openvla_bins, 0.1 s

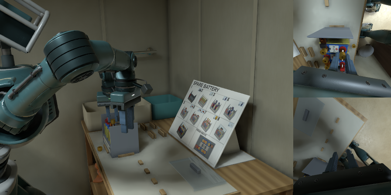R -61 94 859, 3 97 23, -43 22 -88, 28. L -144 90 1145, 2 90 44, -99 7 -11, 19. Base. Camera 1289, -5 -97 -23

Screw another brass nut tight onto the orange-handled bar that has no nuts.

128 128 128 128 128 128 65 128 129 128 128 128 128 1 128 128 128
